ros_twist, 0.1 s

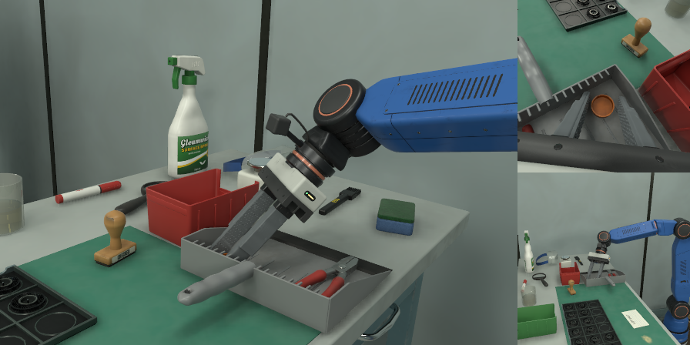R 909 -66 883, 40 52 -75, 79 -62 0, 49. Camera 479 446 1228, 56 -77 -30, -79 -61 6

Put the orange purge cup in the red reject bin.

twist: {linear: {x: 0.006, y: 0.001, z: 0.001}, angular: {x: 0.03, y: 0.02, z: 0.00}}
gripper: {position: 0.000}
